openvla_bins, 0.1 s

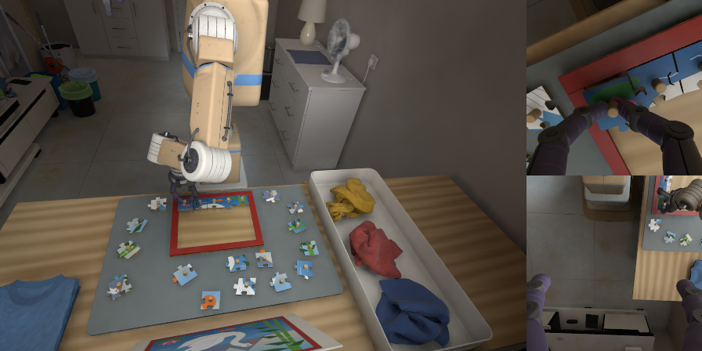R -407 -473 731, -10 73 68, 19 68 -71, 126, tips 0 -74 146, 0 74 147. L -284 91 973, -10 73 68, 98 18 -5, 7, tips 0 11 146, 0 -13 147. Base. Camera 805, 10 -73 -68

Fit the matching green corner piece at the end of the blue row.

128 128 128 128 128 128 255 128 128 128 128 128 128 129 128 129 129 124 127 0 128 128 128 128 128 128 128 128 128
